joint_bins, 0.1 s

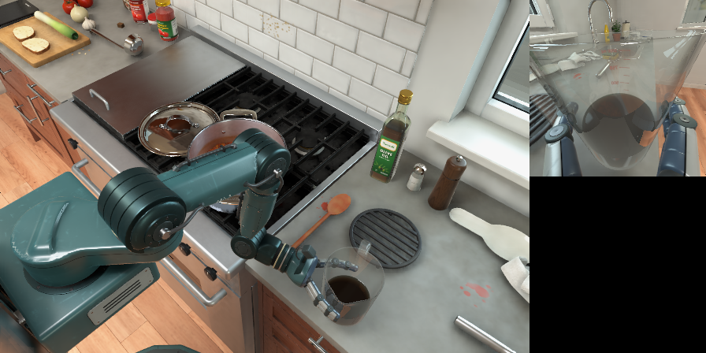R joints 42 -39 95 102 -113 85 -74, 433 -317 87, 31 -93 -20, -95 -31 0, 106, tips 0 -59 123, 10 65 122, -10 61 124. Torso joints 905. Camera 21 -489 900, 48 47 -74, 69 -72 0

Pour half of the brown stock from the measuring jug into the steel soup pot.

124 124 113 144 133 127 130 225 128 128 128 128 128 128 128 128 128 128
